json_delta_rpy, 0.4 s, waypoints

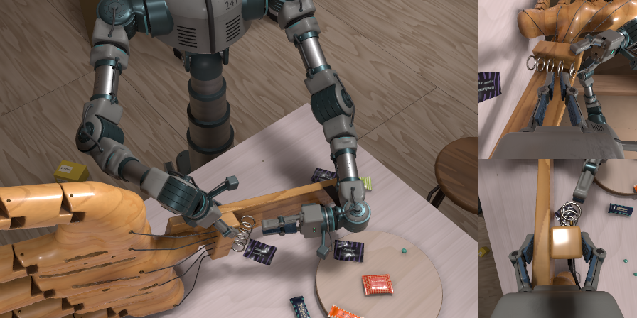R 579 -78 194, -17 49 -86, 97 25 -5, 74. L 603 25 155, -15 -99 -7, -9 -6 99, 10. Camera 1396 -239 1434, -62 15 -77, 25 97 -1

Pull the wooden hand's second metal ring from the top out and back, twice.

{"right": {"position": {"x": -1.5, "y": -0.2, "z": -0.6}, "rotation": {"roll": -0.1, "pitch": 0.1, "yaw": 0.1}, "grip": 0.66}, "left": {"position": {"x": -7.4, "y": -37.4, "z": -1.1}, "rotation": {"roll": 1.1, "pitch": -0.4, "yaw": -0.8}}}
